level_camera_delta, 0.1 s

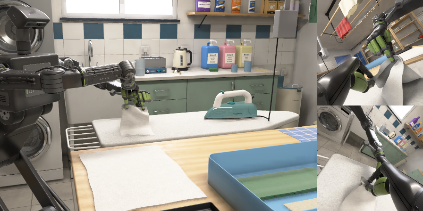R -145 357 1449, 1 99 11, 2 -11 99, 0, tips 15 37 125, 17 50 125, 7 45 63, -10 43 56, -22 42 51. L -71 384 1497, 33 63 -70, -42 77 49, 0, tips 14 -34 125, 17 -47 124, 6 -45 63, -11 -43 56, -22 -42 51. Camera 462, 0 24 97, 100 -1 0

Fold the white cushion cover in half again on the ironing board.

R500500499500500498500t503523491i503479490m500500501r500500500l500500500 L502500496506506503501t503479492i504520491m500501501r500500500l501500501
